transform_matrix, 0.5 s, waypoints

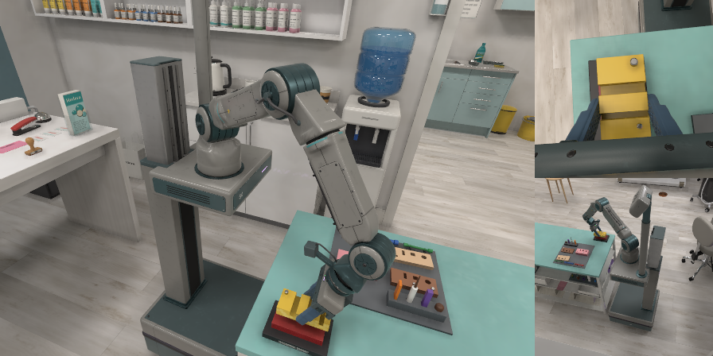R 462 -318 79, -46 -2 -89, -3 100 -1, 56. Base. Camera 515 -763 666, -30 81 -50, 93 37 5
matrix: -0.889 -0.035 -0.457 0.462 -0.028 0.999 -0.022 -0.318 0.458 -0.006 -0.889 0.079; gripper: 0.056
base: 0.000 0.000 0.000

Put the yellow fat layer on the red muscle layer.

matrix: -0.888 -0.036 -0.458 0.457 -0.029 0.999 -0.023 -0.329 0.459 -0.007 -0.888 0.057; gripper: 0.047
